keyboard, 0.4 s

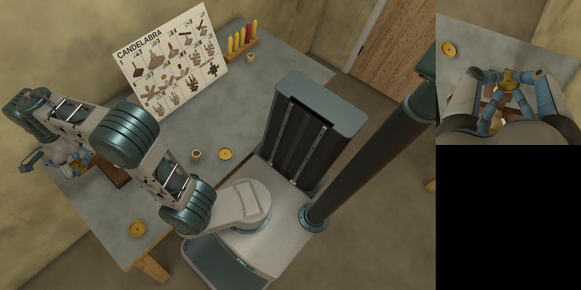R -416 771 398, 0 100 0, -29 0 96, 32, tips 0 -26 156, 26 0 156, 0 25 156, -26 0 155. Base. Camera 938, 1 86 52, 100 -1 0

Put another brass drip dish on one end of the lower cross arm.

> z17 thumb 0 -8 2 index 9 0 2 middle 0 10 3 ring -9 0 2
